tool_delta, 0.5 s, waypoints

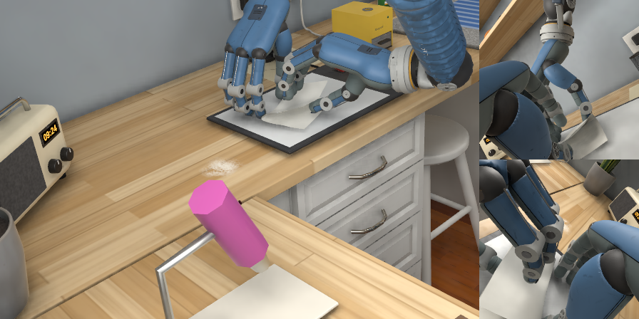R 0 570 1327, -1 100 0, -58 0 -81, 74, tips 26 25 198, 37 125 200, 7 125 200, -22 126 194. L 84 550 1280, -62 71 35, 62 71 -35, 33, tips 27 -46 198, 37 -104 199, 7 -105 199, -22 -102 193. Camera 1368, -5 47 88, 99 11 0

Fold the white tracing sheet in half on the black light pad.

R500500500500500500499t500500500i500500500m500500500r500500500 L500496510500500500490t500494500i500505500m500506500r500504500
